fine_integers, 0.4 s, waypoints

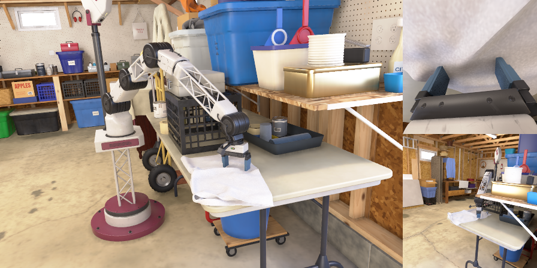R 478 -1062 756, 0 0 -100, -66 75 0, 94. Camera -3 -2274 1270, 25 93 -27, 96 -28 -6
47825,-106211,75567,-11124,29344,-25,9357

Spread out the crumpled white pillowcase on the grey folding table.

47116,-106875,75372,-9239,30031,50,9400
